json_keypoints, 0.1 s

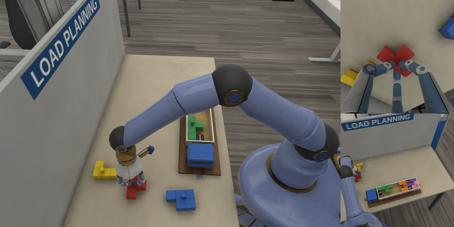R 607 33 52, 0 0 -100, -23 97 0, 10, tips 0 -13 146, 11 6 146, -12 7 146. Base. Camera 454 403 803, 4 -69 -72, -100 -6 1
{"arm": {"points": [607.1, 33.0, 171.8, 610.7, 17.9, 51.9, 603.8, 47.5, 51.8], "thumb": [0.0, -13.2, 145.9], "index": [11.2, 6.5, 146.3], "middle": [-11.9, 6.5, 146.1]}, "base": [0.0, 0.0, 0.000]}

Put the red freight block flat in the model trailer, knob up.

{"arm": {"points": [607.2, 33.1, 179.5, 609.7, 23.0, 59.6, 605.1, 42.5, 59.5], "thumb": [0.0, -2.9, 140.6], "index": [-2.6, -1.6, 137.9], "middle": [0.8, -0.6, 138.5]}}
